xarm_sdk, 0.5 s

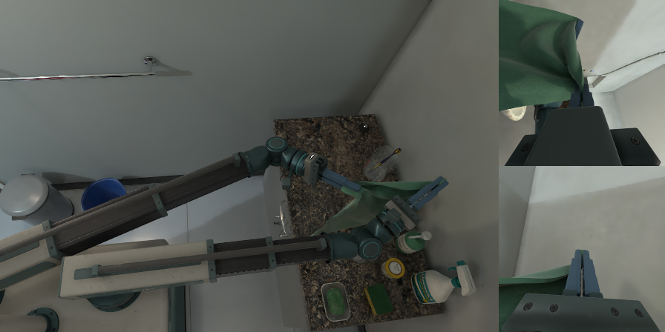R 168 -999 1393, 46 -79 41, -88 -47 8, 3. L 181 -792 1365, -66 -69 29, 32 9 94, 3. Camera -75 -443 2075, 43 -12 -90, -12 -99 7
right.set_servo_cartesian([168.4, -999.5, 1393.0, 10.6, -65.3, 108.3])
right.set_gripper_position(28)
left.set_servo_cartesian([181.1, -791.6, 1364.6, 72.9, 9.3, -46.6])
left.set_gripper_position(31)

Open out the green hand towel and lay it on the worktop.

right.set_servo_cartesian([170.4, -997.7, 1401.7, 9.4, -62.9, 110.0])
right.set_gripper_position(5)
left.set_servo_cartesian([182.3, -792.0, 1364.2, 72.9, 9.3, -46.6])
left.set_gripper_position(0)
